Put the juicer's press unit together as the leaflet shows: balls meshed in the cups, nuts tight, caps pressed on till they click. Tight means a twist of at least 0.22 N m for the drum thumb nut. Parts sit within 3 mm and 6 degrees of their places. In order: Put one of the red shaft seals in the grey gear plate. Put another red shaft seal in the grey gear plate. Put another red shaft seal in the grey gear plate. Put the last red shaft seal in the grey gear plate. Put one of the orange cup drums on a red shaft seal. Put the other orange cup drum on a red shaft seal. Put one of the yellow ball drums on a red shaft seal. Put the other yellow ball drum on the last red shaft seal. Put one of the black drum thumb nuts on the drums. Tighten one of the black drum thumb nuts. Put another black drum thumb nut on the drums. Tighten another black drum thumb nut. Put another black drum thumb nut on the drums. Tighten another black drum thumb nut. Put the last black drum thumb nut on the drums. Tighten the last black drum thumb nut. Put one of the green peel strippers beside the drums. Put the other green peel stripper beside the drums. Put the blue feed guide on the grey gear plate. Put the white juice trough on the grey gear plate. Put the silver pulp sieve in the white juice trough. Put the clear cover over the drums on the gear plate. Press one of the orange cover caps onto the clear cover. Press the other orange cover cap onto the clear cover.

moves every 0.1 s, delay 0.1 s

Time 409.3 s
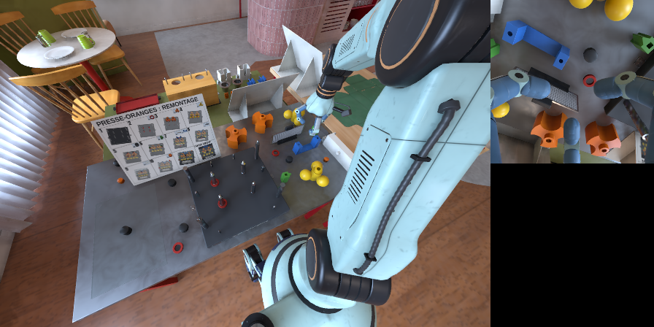C558 R567621369500600500407500462048t500468632i527516632m472515632e548515294

B500477500
B500479500
B500481500
B500483500
B500487500
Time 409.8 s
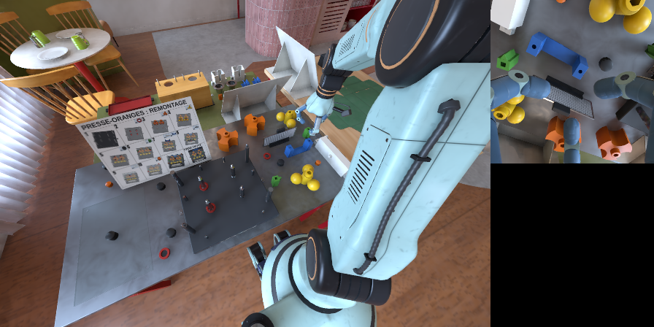C558 R567621369500600500407500462048t500468632i527516632m472515632e549515294

B500489500
B500492500
B500495500
B500497500
hold
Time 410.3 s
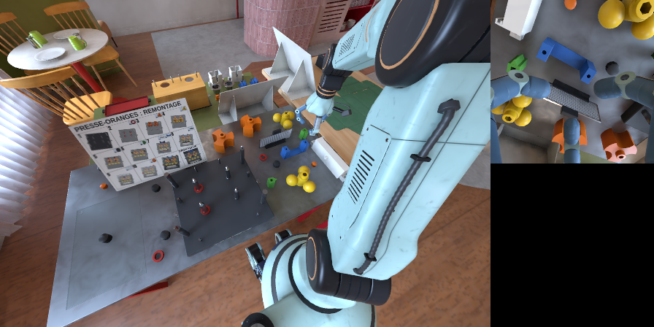C558 R567621369500600500407500462048t500468632i527516632m472515632e550515295

hold
R499500500
R493501499500499500500
R485503499500498500500
R477505498500497500500
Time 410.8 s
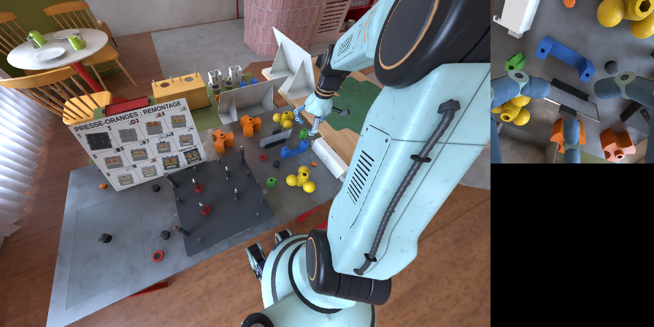C558 R565621368500600500408500461048t500468632i527516632m472515632e550515295

R470506498500497500500
R461507498500496500500
R454507497500494500500
R453508497500494500500
R454511498500495501500
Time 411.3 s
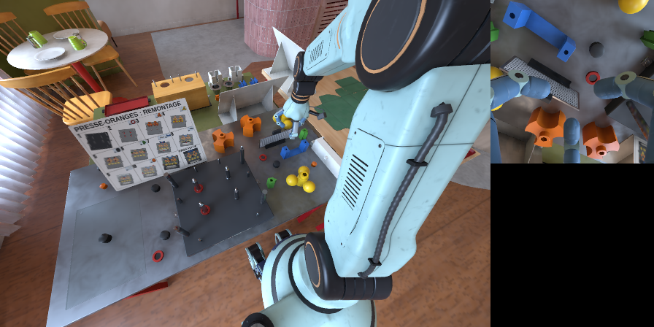C558 R545625367501600500411501453048t500468632i527516632m472515632e544515294

R459519498500495501500
R465527498500496501500
R475535499500497501500
R485542499500498501500
R493547499
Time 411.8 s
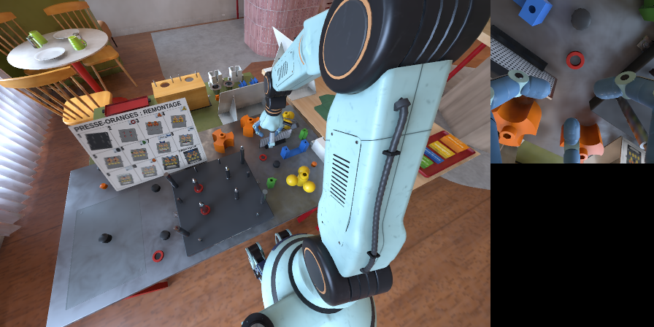C558 R526639367501600499415500447048t500468632i527516632m472515632e538519300

R498547500
R501541500
R502534500
R501525500
R500518499
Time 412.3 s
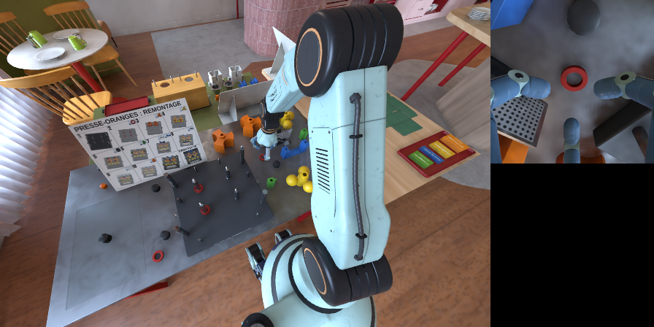C558 R525661367500600499415500447048t500468632i527516632m472515632e534529313

R500510499
hold
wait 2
R500500500
R499502500
R499504500
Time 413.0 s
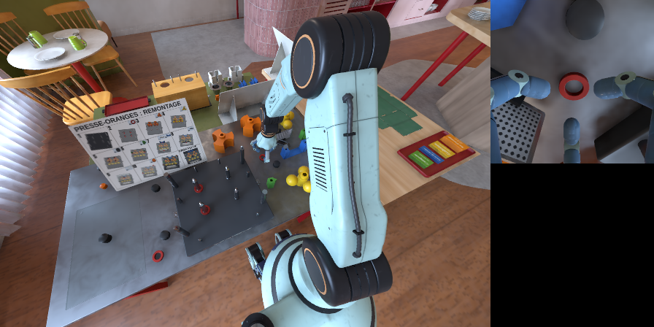C558 R525665366500600500415500447048t500468632i527516632m472515632e534532316

R499505500
R499506500
R499506500
R499506500500499500500
R499506500
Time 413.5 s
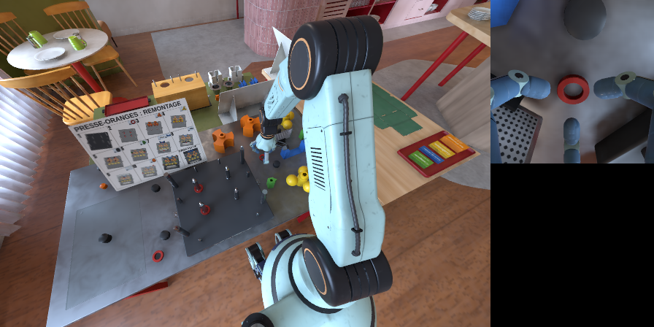C558 R525668366500600500415500447048t500468632i527516632m472515632e533534317

R499505500
R499505499
R500506499
R500505500
R500504501
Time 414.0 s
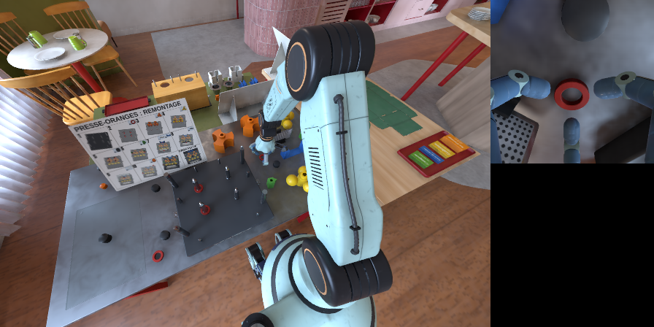C558 R524671366500600500416500446048t500468632i527516632m472515632e533536319

hold
R500501500
R500501500
R500502499
hold
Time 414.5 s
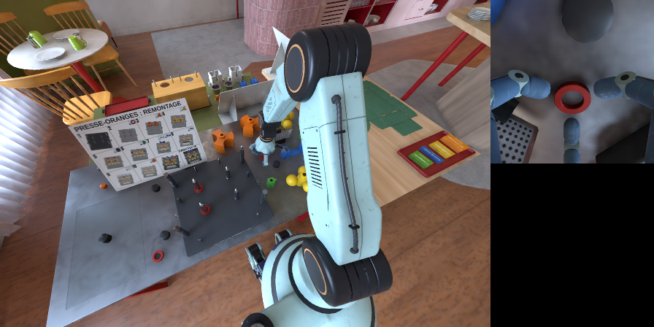C558 R524672366500600500416500446048t500468632i527516632m472515632e533536320

R500502500
R500502500
R500502499
R500502499
hold
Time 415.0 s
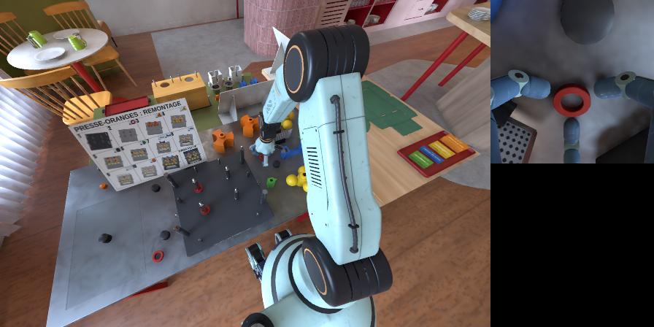C558 R524673366500600500416500446048t500468632i527516632m472515632e532537320

R500501500
hold
Rm500501501
R500500500i500500501
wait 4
Ri501501500
Rt500504500i496498500m504498500
hold
Rt500504500m504498500
Rt500505500i496497500m504498500
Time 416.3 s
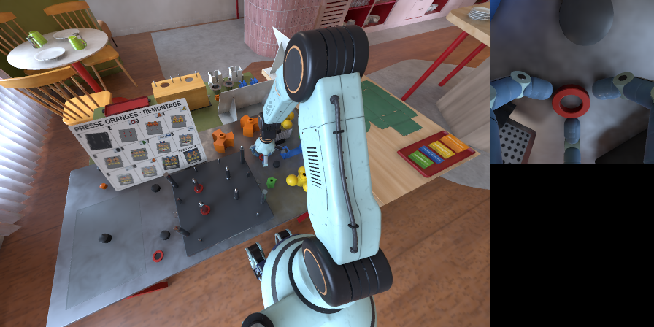C558 R524673366500600500416500446042t500471632i525515633m475515632e532537320

Rt500506500i496498500m504498500
Ri496498500m504498500
Rt500498500i496498500m499500500
Rt500500499i498498499m502498499
R500501500t500502498i496497497m505497497
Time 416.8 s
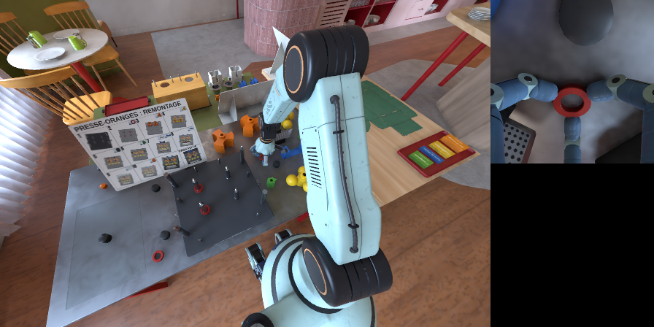C558 R524673366500600500416500446034t500474633i521512633m477513633e532537320

Ri498499498m505498498
Rt500502499m503499499
R500501500
hold
Rm502498499
Ri497499499m503498499
Rt500502499
Ri497498498
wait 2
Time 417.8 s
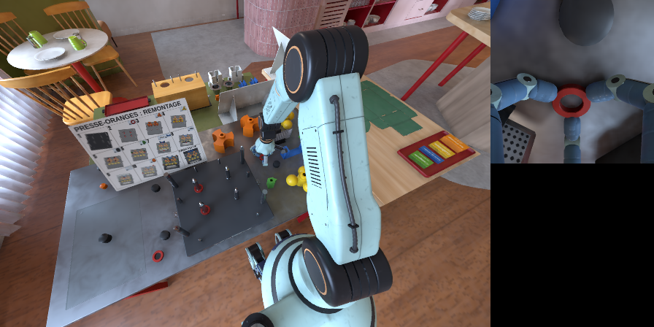C558 R524673366500600500416500446033t500475632i521512632m478512632e532537320

hold
R500497500
R500493500
R500487500i498499500
R500482500t500501500m502498499
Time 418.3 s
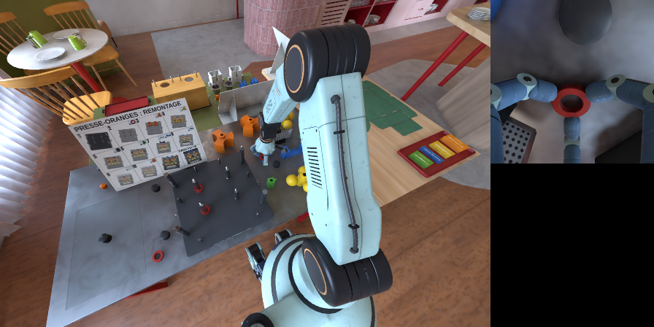C558 R524672366500600500416500446033t500475632i521511631m478513632e533536320

R500478500
R500473500
R501468500
R501464500
R500460500
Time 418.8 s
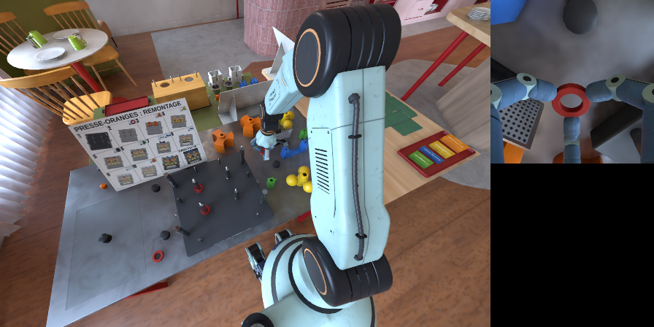C558 R524659366500600500416500446033t500474632i521511632m478512632e534528312

R499457500t500502499m503498499
R497455498t500503499i497499498m504498498
R493456494i497498498
R484464488
R475472482m504497498
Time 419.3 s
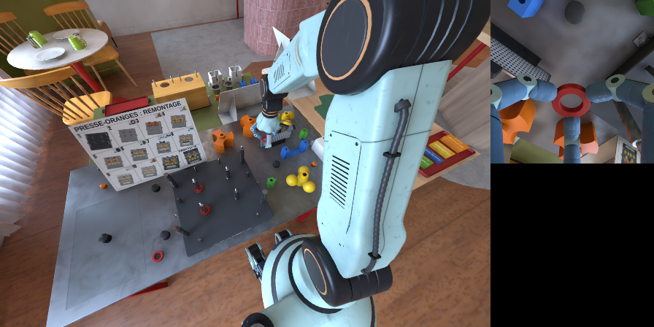C558 R523635365500600500416500446033t500475632i521511632m478512632e537518298

R469482476
R465491473
R464498473
R463500473
R463501473
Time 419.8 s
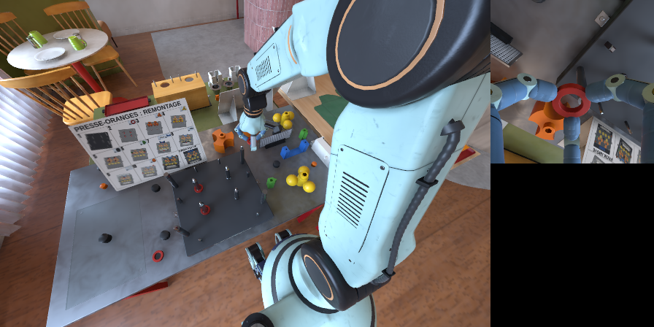C558 R506626352501600500416501446033t500475632i521511632m478512632e534513287

R463502472
R465502472
R470503476
R477509481
R483516487
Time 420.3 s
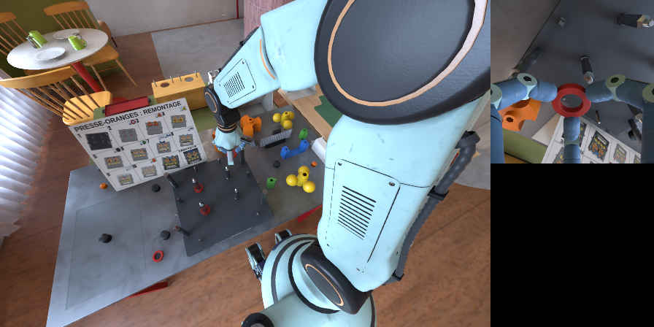C558 R487627338501600500416501446033t500475632i521511632m478512632e530512283

R491519494
R497519499
R500514501
R501509500
R501505500
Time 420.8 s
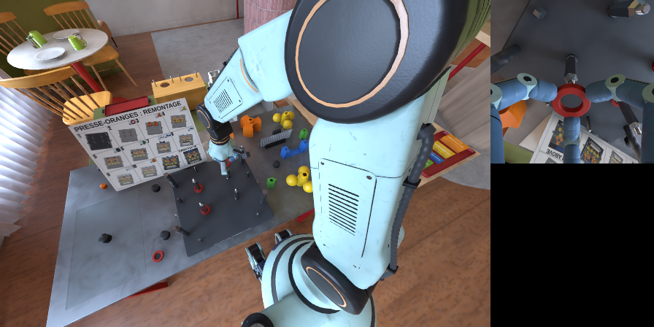C558 R482636334500600500416500446033t500475632i521511632m478512632e525515287

hold
hold
hold
R500501500
R500503500
R500505500
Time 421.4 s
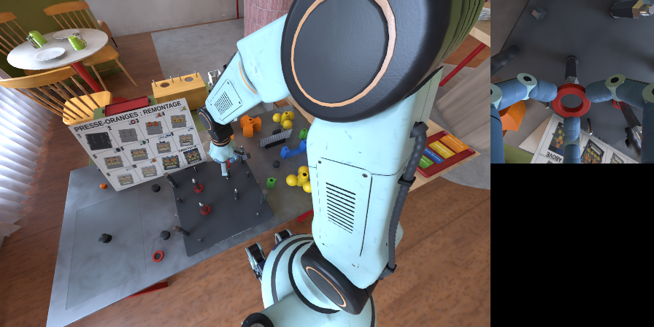C558 R482638334500600500416500446033t500475632i521511632m478512632e525515287

R500506500
R500506500
R500505500
R500505500
R500505500
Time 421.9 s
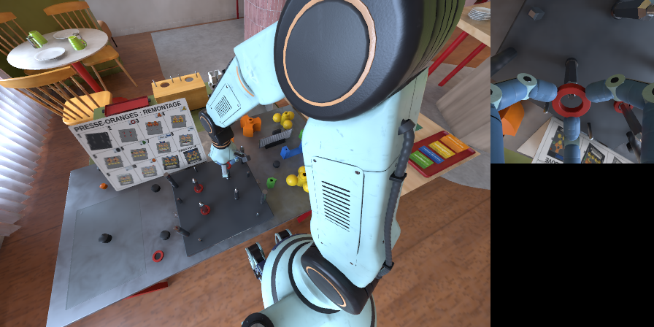C558 R482641334500600500416500446033t500475632i521511632m478512632e523516289

R500506500
R500506500
R500505500
R501505500
R501505500
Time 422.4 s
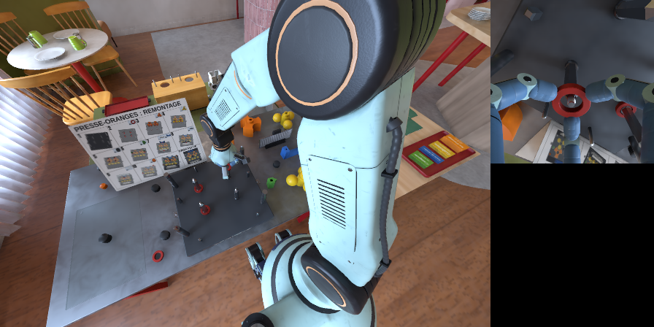C558 R482644334500600500416500446033t500475632i521511632m478512632e522517290

R500505501
R500506501
R500506500
R500506499t500503498i498499499m503497498
R500506500
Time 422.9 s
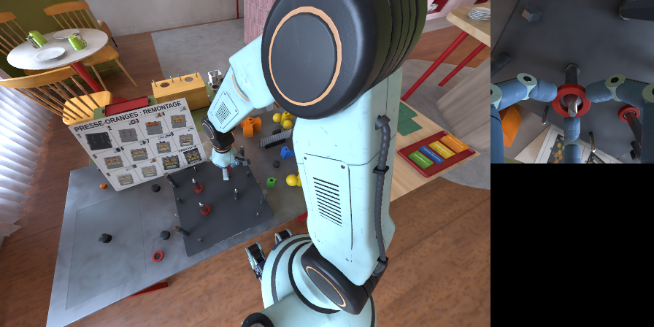C558 R483647334500600500416500446033t500475632i521511632m478512632e521519292

R500506500
R500506500
R500506500
R500505500
R500505500
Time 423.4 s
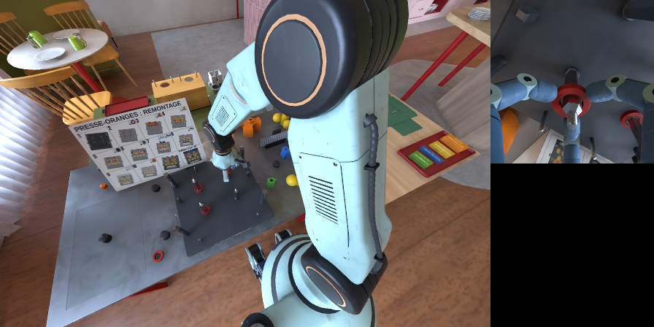C558 R483650334500600500416500446033t500475632i521511632m478512632e519520294

R500506501
R500506501
R500505500
R500505499
R500505500
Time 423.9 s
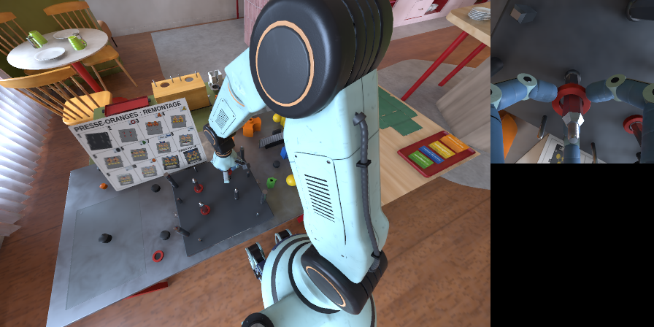C558 R483653335500600500416500446033t500475632i521511632m478512632e518522295

R500505500
R499505500
R499505500
R500506500
R501506500
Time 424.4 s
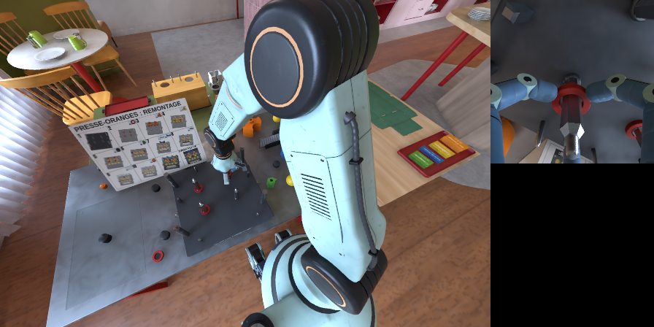C558 R482656335500600500416500446033t500475632i521511632m478512632e517523297

R501506500
R500506499
R500505499
R500505500
R500504500
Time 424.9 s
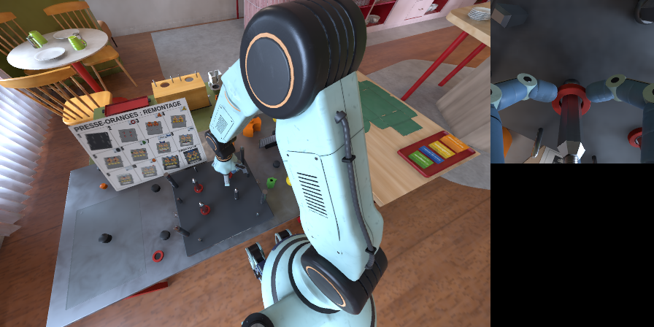C558 R483659334500600500416500446033t500475632i521511632m478512632e516525298

R500503500
R500503500
R500504500
R500503501
R501502501
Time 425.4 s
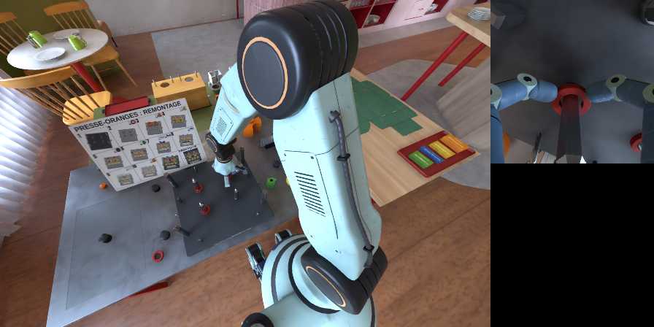C558 R483661334500600500416500446033t500475632i521511632m478512632e515526299

hold
R500500499i498497499m504498498
hold
Rt500502499i498498500m503498499
Rt500501500i499500500m501499500
